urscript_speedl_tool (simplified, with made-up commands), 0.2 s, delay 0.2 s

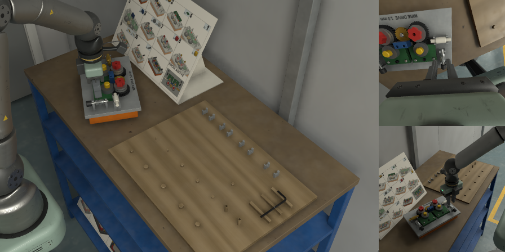R -268 925 1077, 0 100 0, 23 0 -97, 22. Base. Camera 1040, 0 71 71, 100 0 0

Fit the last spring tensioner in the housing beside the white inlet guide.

speedl(in_tool([-0.010, -0.040, -0.178, 0.01, 0.01, 0.00]), a=5)
rq_move(70)
set_base([0.000, 0.000, 0.00])
